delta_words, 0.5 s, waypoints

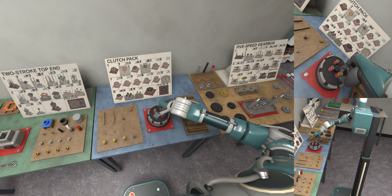R 88 627 367, 0 100 0, -36 0 93, 1, tips 14 35 124, 16 56 125, 6 45 62, -10 43 56, -22 41 51. Base. Head -11 53. Camera 1529, 0 80 60, 100 0 0

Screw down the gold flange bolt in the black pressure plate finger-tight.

R left 1 away 1 cw 61 close 1t504513497i502489496m500500500r500500500l501499501 B500500500
